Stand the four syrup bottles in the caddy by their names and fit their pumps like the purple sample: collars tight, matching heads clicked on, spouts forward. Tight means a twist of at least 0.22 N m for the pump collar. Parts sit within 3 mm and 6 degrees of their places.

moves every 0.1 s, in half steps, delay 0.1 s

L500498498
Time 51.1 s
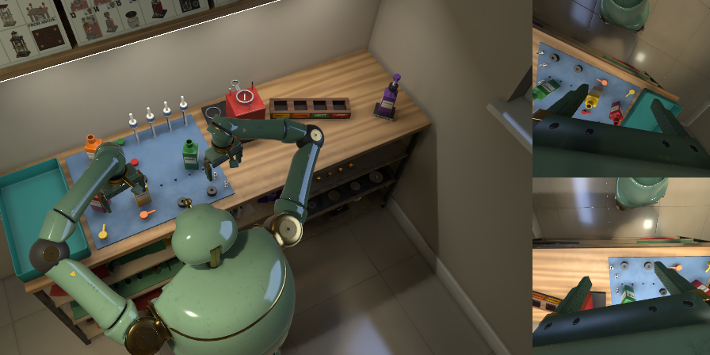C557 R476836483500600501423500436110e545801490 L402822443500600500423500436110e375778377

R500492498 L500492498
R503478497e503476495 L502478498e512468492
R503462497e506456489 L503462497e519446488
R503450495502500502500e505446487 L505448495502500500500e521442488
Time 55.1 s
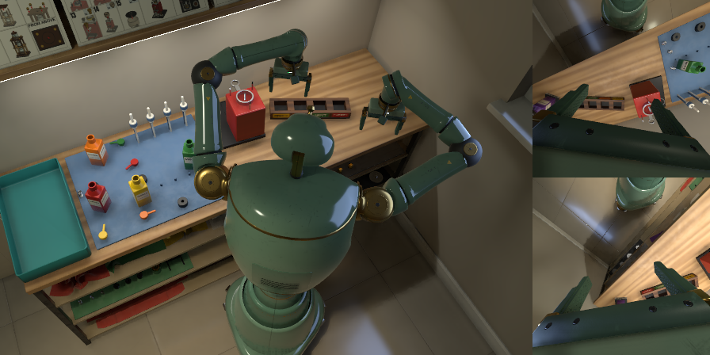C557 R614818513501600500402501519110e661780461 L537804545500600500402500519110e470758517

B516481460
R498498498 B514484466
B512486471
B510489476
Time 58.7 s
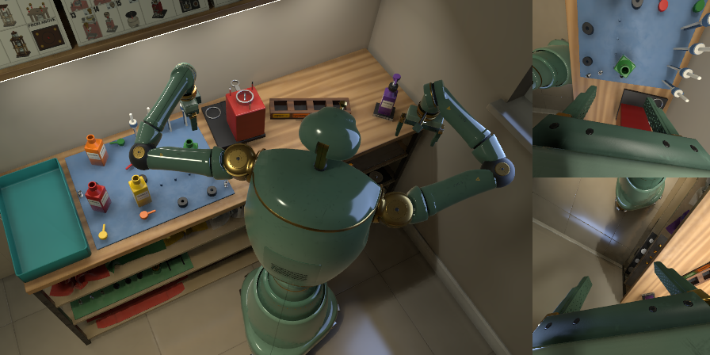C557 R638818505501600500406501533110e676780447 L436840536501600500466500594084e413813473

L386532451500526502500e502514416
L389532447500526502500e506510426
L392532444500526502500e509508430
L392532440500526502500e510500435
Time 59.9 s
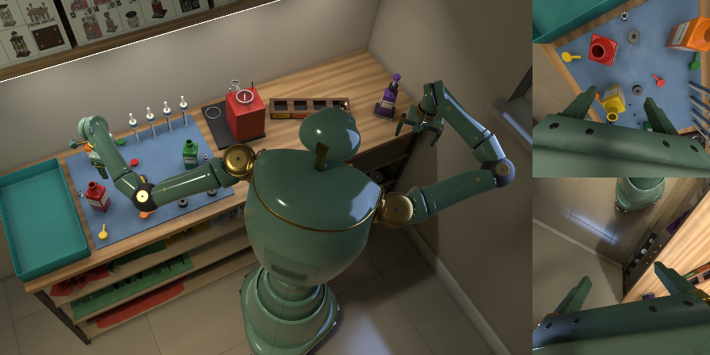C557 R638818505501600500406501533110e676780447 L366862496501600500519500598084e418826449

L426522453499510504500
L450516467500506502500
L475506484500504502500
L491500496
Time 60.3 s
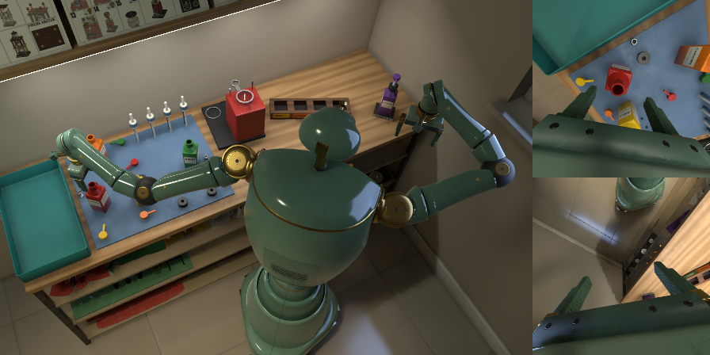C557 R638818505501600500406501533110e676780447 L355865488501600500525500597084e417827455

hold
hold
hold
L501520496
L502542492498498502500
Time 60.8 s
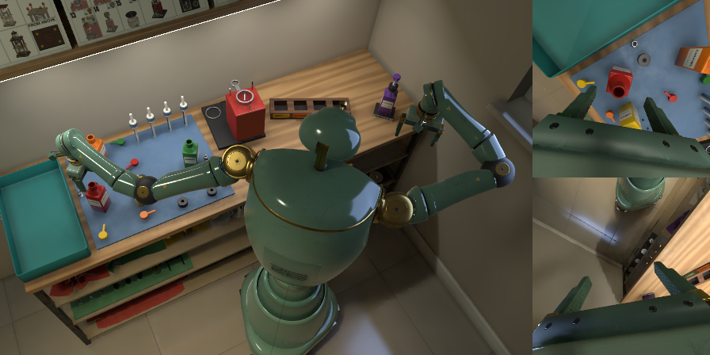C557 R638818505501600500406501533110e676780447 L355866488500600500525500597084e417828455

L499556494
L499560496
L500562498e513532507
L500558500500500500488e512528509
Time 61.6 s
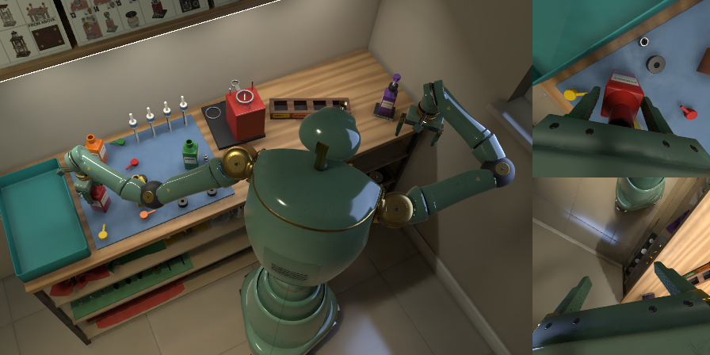C557 R638818505501600500406501533110e676780447 L355889487500600499524501597072e420837457

hold
L500498500502500500490
hold
L500500498
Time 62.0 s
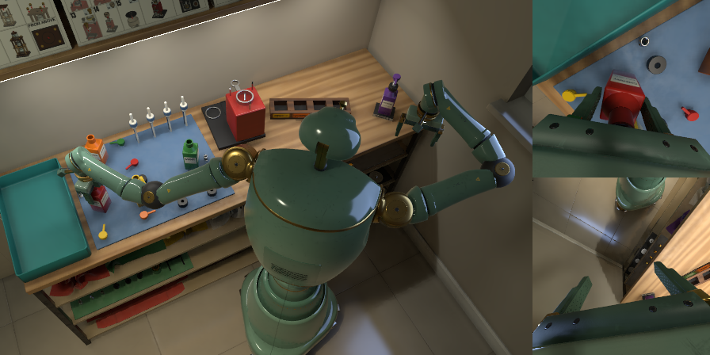C557 R638818505501600500406501533110e676780447 L355889487500600499524501597062e421837457

L500500500500500500460
L500500500500500500460
L500500500498500500490
L500500500500500500490
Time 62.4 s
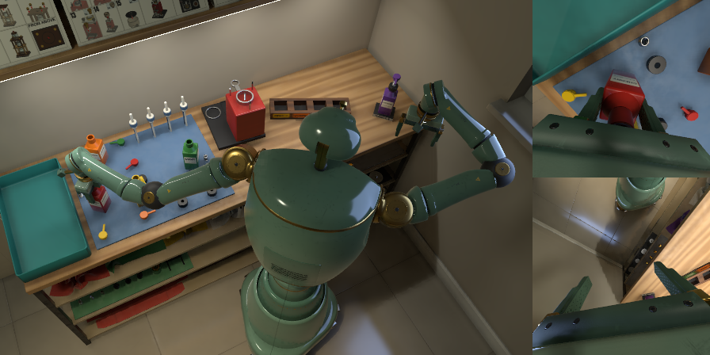C557 R638818505501600500406501533110e676780447 L355889487500600499524501597056e420837457

L500500498500500500490
hold
hold
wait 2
L500478500500498500500
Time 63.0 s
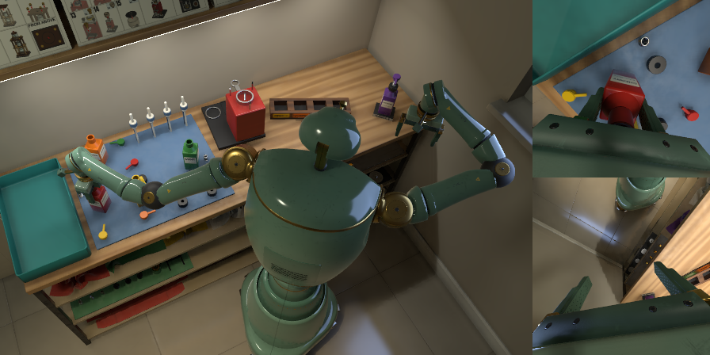C557 R638818505501600500406501533110e676780447 L355888487500600499523501597056e421837457

L500450500500496500500
L507424504500492500500
L516408510500490500500
L525402516500488500500
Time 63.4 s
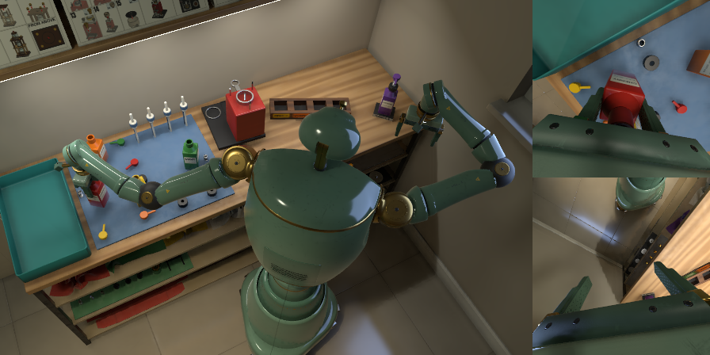C557 R638818505501600500406501533110e676780447 L356874488499600499518501598056e419832454

L536404522500484498500
L547410531500484498500
L557418537500484498500e489422465
Re500500498 L567426541500482498500e492422470
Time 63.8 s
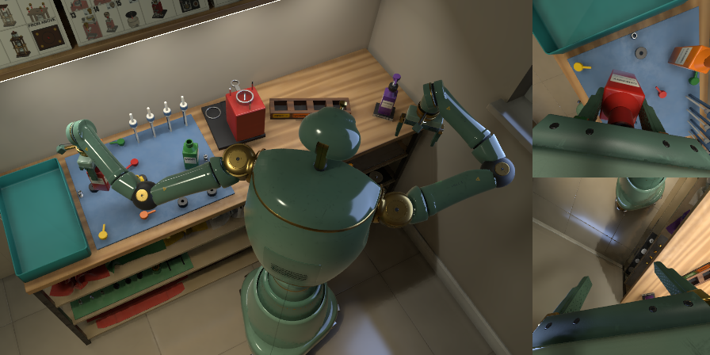C557 R638818505501600500406501533110e676780447 L366854494498600499506501600056e417819446

L573432542500482498500e496432481
L576436545501482496500
L576438547501480496500
L580444548500480498500
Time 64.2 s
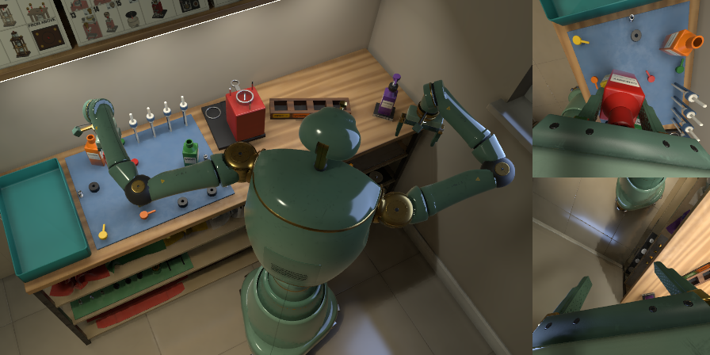C557 R638818505501600500406501533110e676780447 L382839504499600499492501600056e416803444

L584450547500480498500
L588458546502478498500e501448513
L592466547502478498500e500456518
L597476546500478498500e499460522
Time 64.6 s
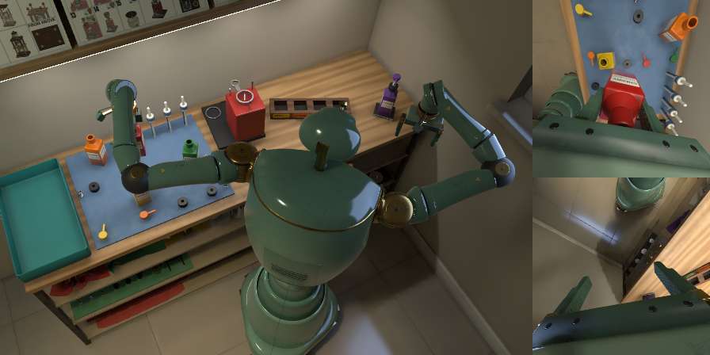C557 R638818505501600500406501533110e676780447 L401830515498600499476500597056e416791446

L599486544501478496500
L599498542501478496500
L600508538500476498500
L601516536502476498500e497486542
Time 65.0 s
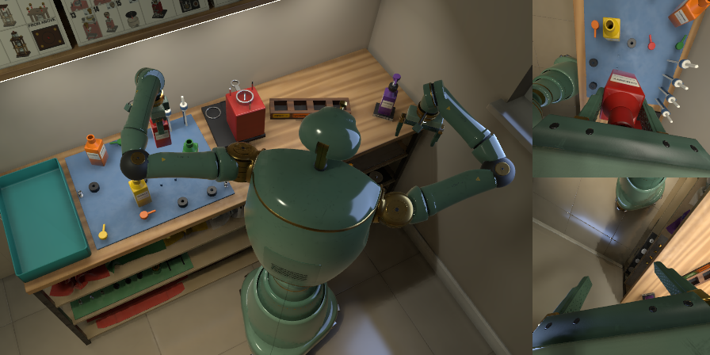C557 R638818505501600500406501533110e676780447 L425829525498600499457500590056e416783453

L599522534502478498500e495494550
L597528533500478498500e495494560
L599530534500476498500e495500571
L599532534502476498500
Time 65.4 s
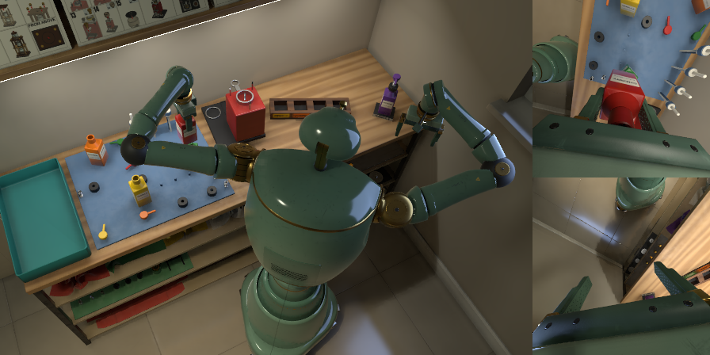C557 R638818505501600500406501533110e676780447 L447836532498600499442500582056e415782466

L599532532503476497500
L599530532503476497500
L599530534502478498500
L599532534500478498500
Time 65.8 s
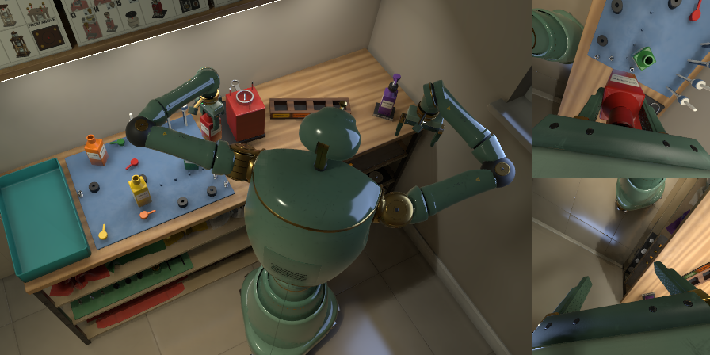C557 R638818505501600500406501533110e676780447 L468843540498600500429499570056e416788487

L598532531501476496500
L598532531500476498500e554640618
L597530533500478498500
L601528534502480500500
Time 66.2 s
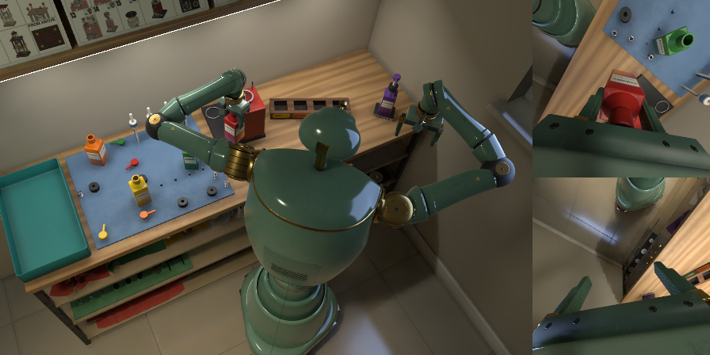C557 R637818505501600500406501533110e676780447 L490850547500600499418500557056e427815513

L600530530502478500500
L598530531502478498500
L596532531500480498500
L596530531500480498500
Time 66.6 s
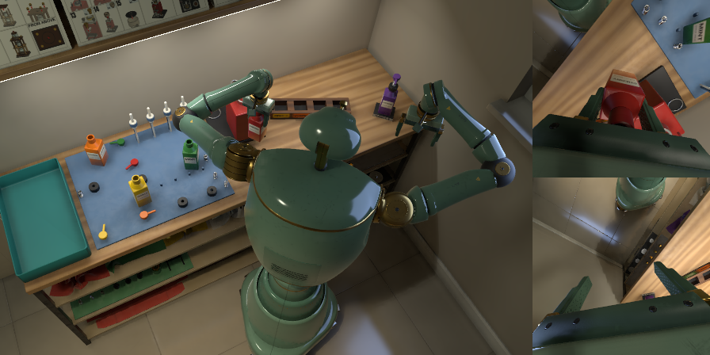C557 R638818505501600500406501533110e676780447 L509857554499600500411499545056e446824529

L596530531502480498500
L596532529502482498500
L596532529500482498500e592532528
L596530531500482498500e596532521
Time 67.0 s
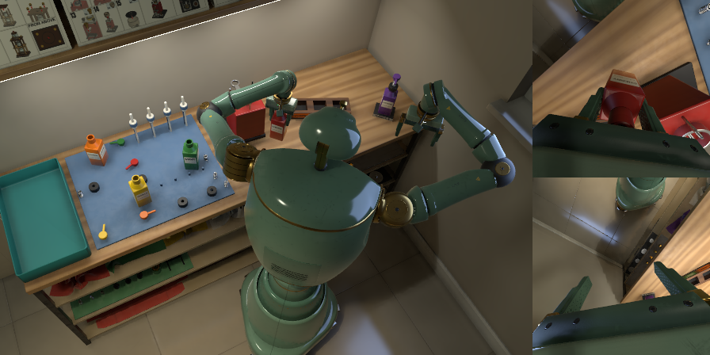C557 R638818505501600500406501533110e676780447 L534865561499600499405499531056e466830538

L595532533500484498500
L593532533502484498500
L592532530502486498500
L578526525502488498500
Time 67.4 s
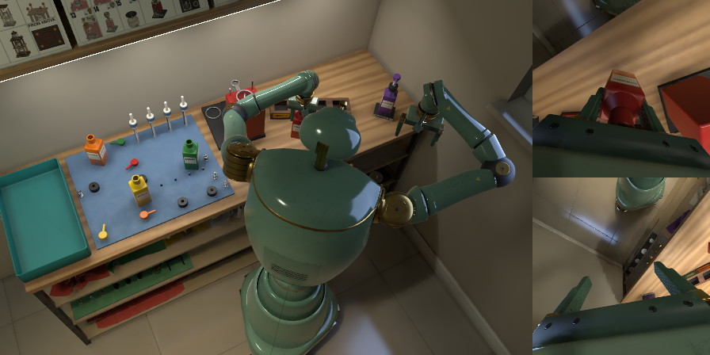C557 R638818505501600500406501533110e676780447 L552871568499600499402499521056e488834540

L559520521502490498500e567516492
L532512511
hold
hold
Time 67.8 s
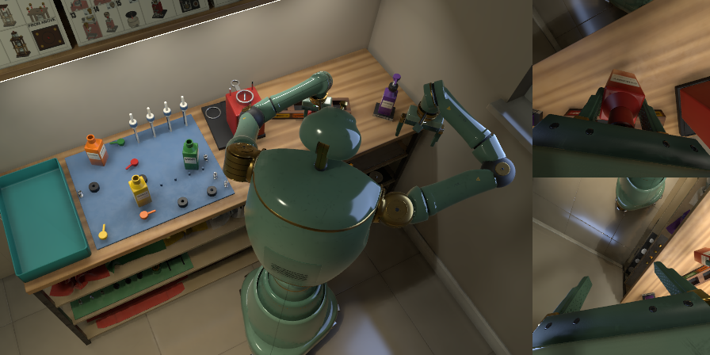C557 R638818505501600500406501533110e676780447 L561874570499600500401499517056e498836539

hold
hold
hold
B501499500
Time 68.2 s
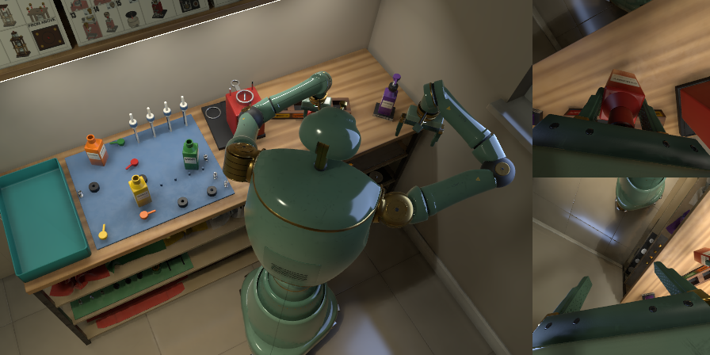C557 R638818505501600500406501533110e676780447 L560874570500600500401499517056e498836539

B503497500
B506494500
B510491500
B513488500
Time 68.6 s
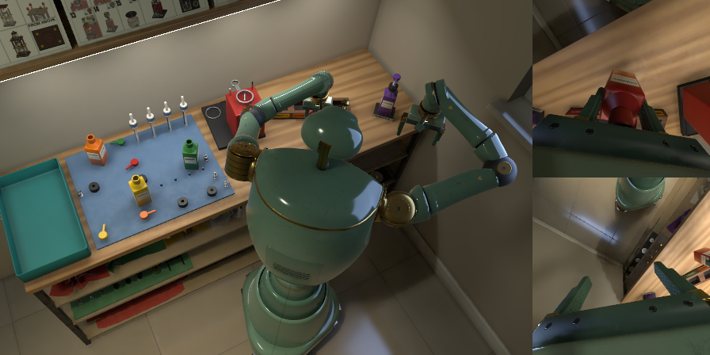C557 R641818507501600500406501533110e680780448 L563874572500600500401500517056e501836541

B515486501
L500498500 B518484501
B520481500
B522479500
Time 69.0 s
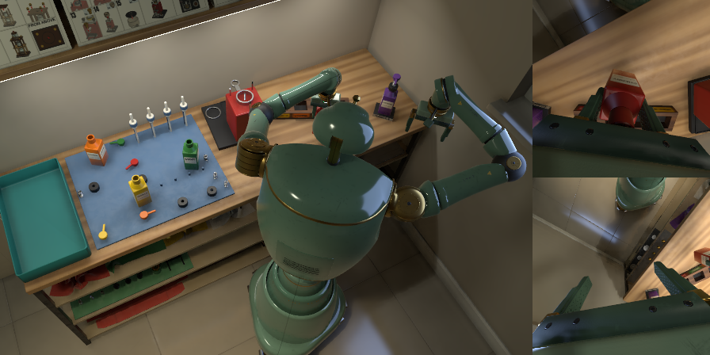C557 R652818513501600500406501533110e689780453 L574874578500600500401500517056e510836546

B524478501
B525477501
B525477501
B525477501
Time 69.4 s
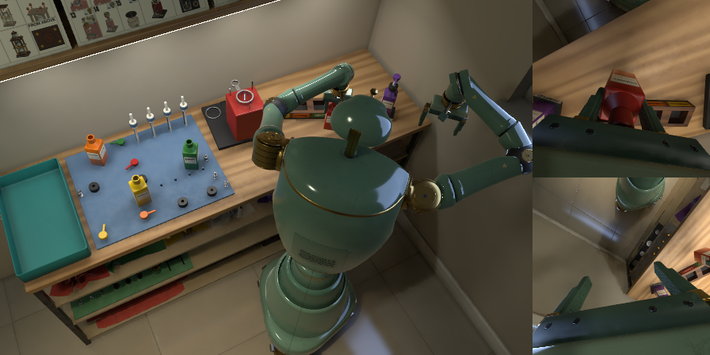C557 R663818519501600500406501533110e702780461 L585874584500600500401500516056e523836552

B525477500
B524477500
B522479501
B521481501
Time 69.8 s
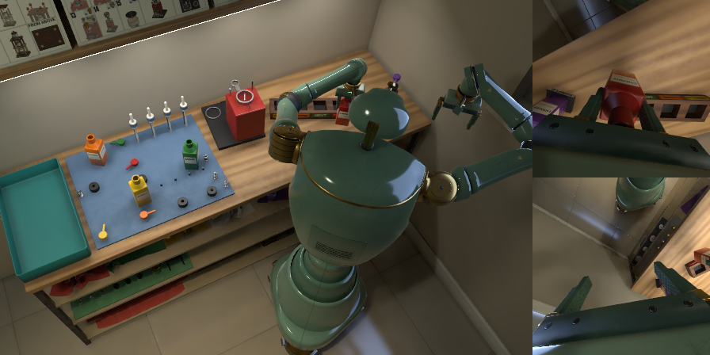C557 R676818526501600500406501533110e715780468 L598874591499600500401499516056e536836559

B519483500
B516485500
B514487500
B511490500
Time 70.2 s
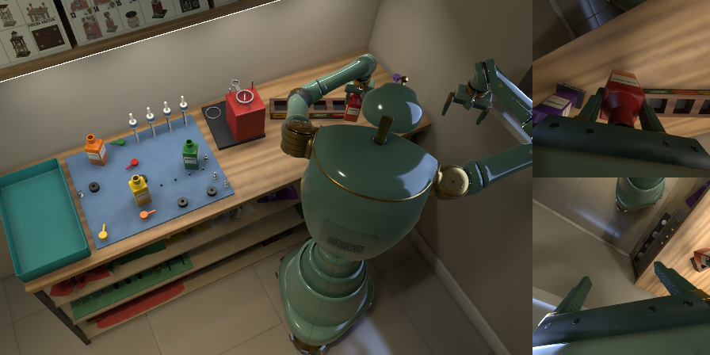C557 R686818531501600500406501533110e724780472 L608874596499600500401499516056e545836564

B507493501
B504496501
hold
hold
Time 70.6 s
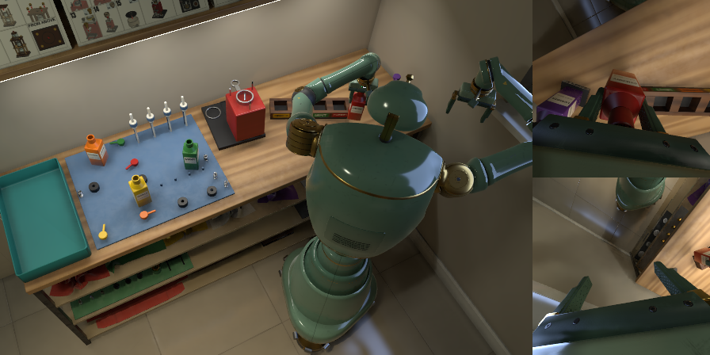C557 R688818532501600500405501533110e726780474 L610874597500600500401499516056e547836565

hold
hold
L494480509500496500500
L487466522500492500500
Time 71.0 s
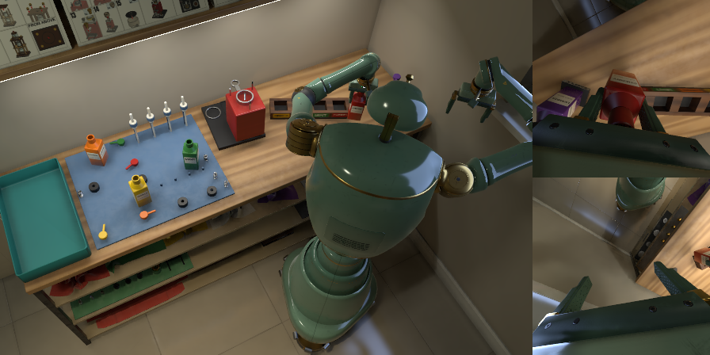C557 R688818532501600500405501533110e726780474 L609871598500600500401500514056e547835566

L474484545500488500500
L460510569500484500500
L456522579500480500500
L457524575502482500500
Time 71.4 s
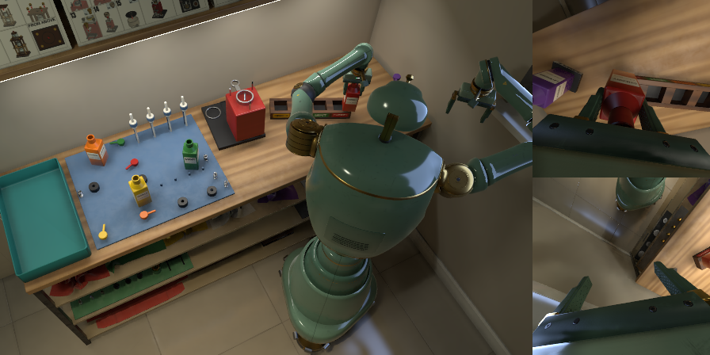C557 R687818532501600500405501533110e726780474 L601873611499600499400499503056e547832567

L464520560504486501500
L475514542504492501500
L487506522502496500500
hold
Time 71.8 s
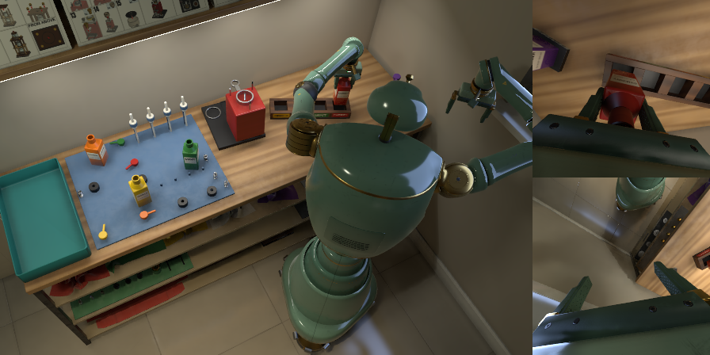C557 R687818532501600500405501533110e726780474 L596876621499600500400499495056e549830567

hold
hold
hold
L498502489493500492500
L498506481488500487500
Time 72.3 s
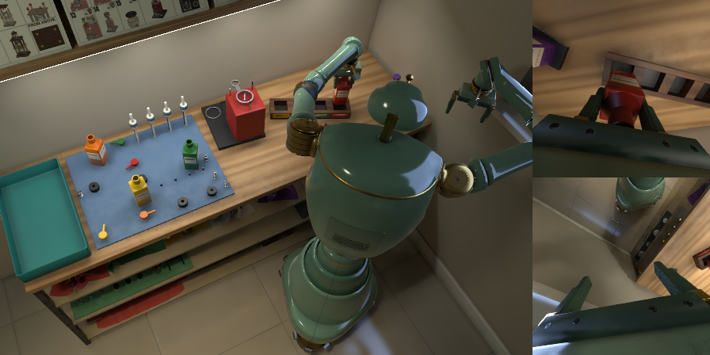C557 R688818532501600500405501533110e726780474 L596876620501600498400501495056e548831567

L497508487486500487500
L497512495488500487500
L498514500492500490500
L497512503495500495500
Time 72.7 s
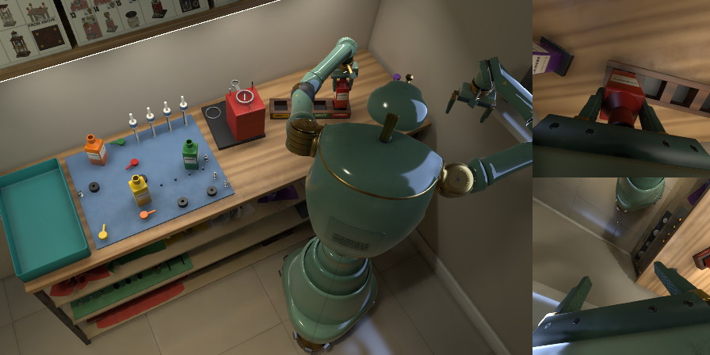C557 R687818532501600500405501533110e726780474 L595879618510599490401510495056e546833566

L492506507
L490502506
L495500503505500505500
L502502498510500510500
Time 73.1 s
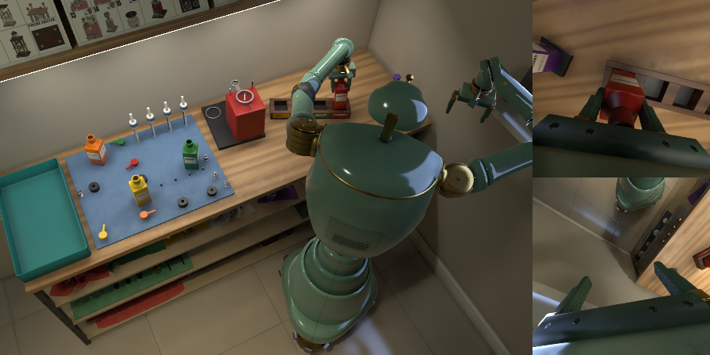C557 R687818532501600500405501533110e726780474 L594880619510599490401510495056e547832566

L506504493513500515500
L506506493515500516500
L503510495510500510500
L503512497507502506500
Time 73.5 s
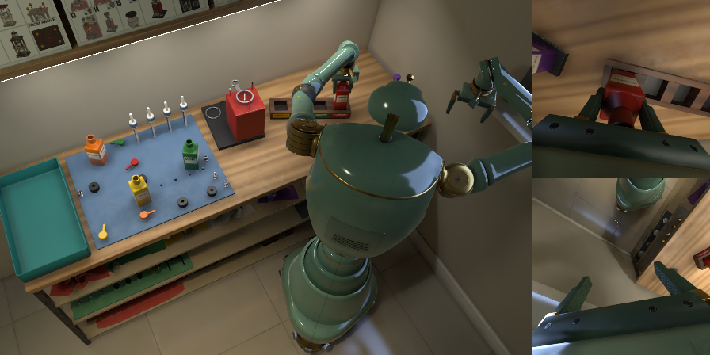C557 R688818532501600500405501533110e726780474 L596882618501600498400501495056e547834566

hold
L498500500502500502500
hold
hold
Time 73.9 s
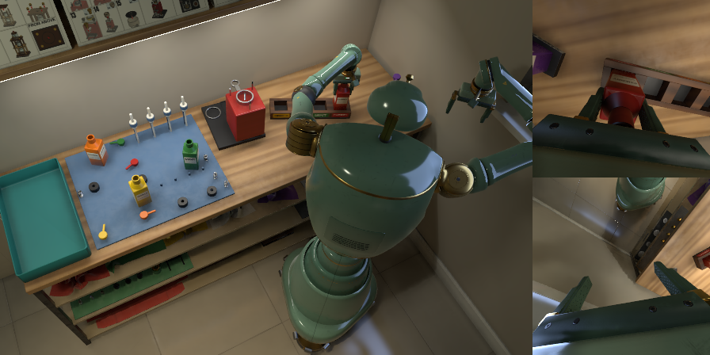C557 R687818532501600500405501533110e726780474 L596883618500600499400500495056e547835565

L498508500
L500518498
L500522498
L500520498
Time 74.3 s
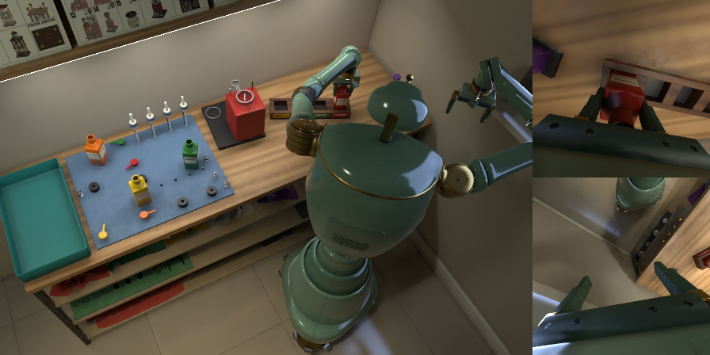C557 R687818532501600500405501533110e726780474 L596887618500600499400500495056e547836565

L500514498
L500508498
hold
hold
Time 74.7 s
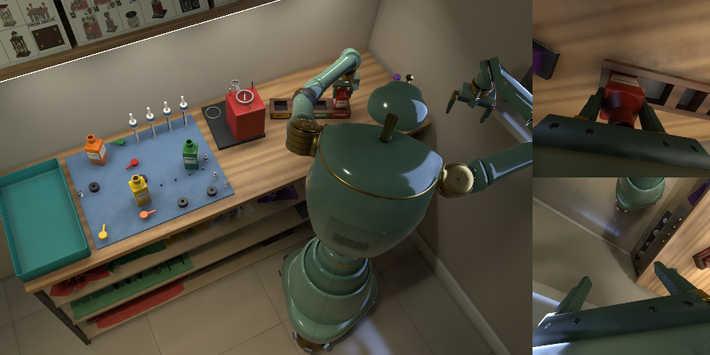C557 R687818532501600500405501533110e726780474 L596888617499600500400499495056e548837564

L500502500498500500514
hold
hold
hold
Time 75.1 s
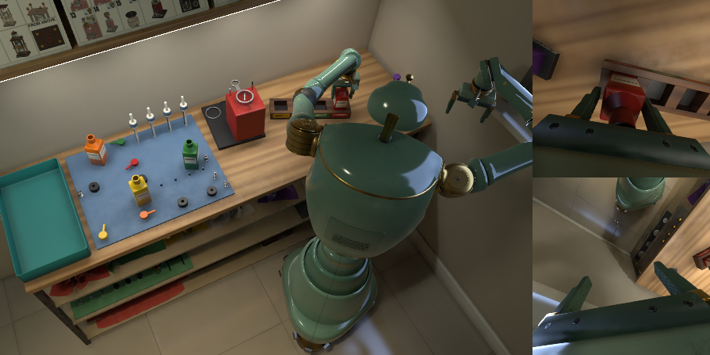C557 R687818532501600500405501533110e726780474 L596889618500600499400500496070e548837564

L498498498
hold
hold
hold
L500478500
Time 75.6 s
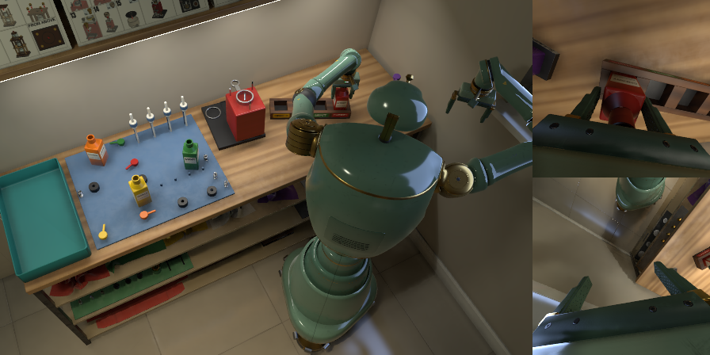C557 R687818532501600500405501533110e726780474 L596888617500600499400499495070e548837564

L500454500
L500430500
L497414497500502500505
L478406489500506500500
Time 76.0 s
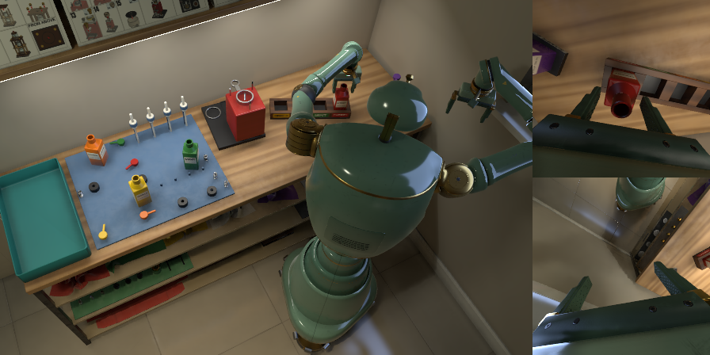C557 R688818532501600500405501533110e726780474 L596872617500600500400500497075e546832567

L454406478500510500500
L428418466500518500500
L407434455498522502500e387458500
L398442449498524502500e377448490
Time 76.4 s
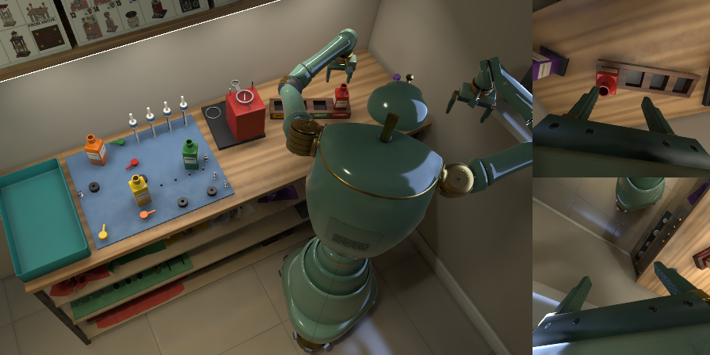C557 R687818532501600500405501533110e726780474 L582857611500600501400500508075e527824568

L398444449498526502503e382446478
L398444449496530501500e392442470
L398444449496532501503e394444459
L397444447498532502500e402446450
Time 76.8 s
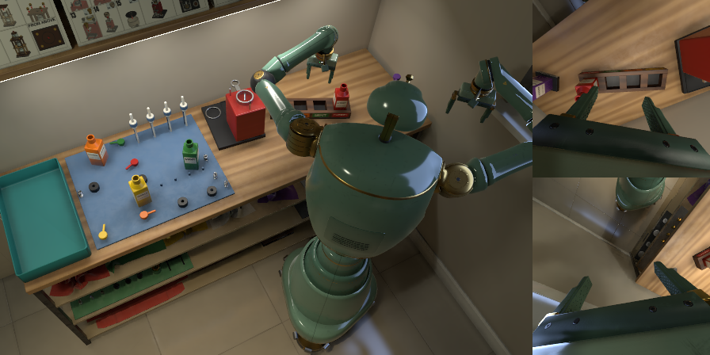C557 R687818532501600500405501533110e726780474 L557843598500600501406499533081e502812562

L395448446498532502503e408452441
L393454446496534501500e412464432
L391464446496534501500
L391472446498534500500
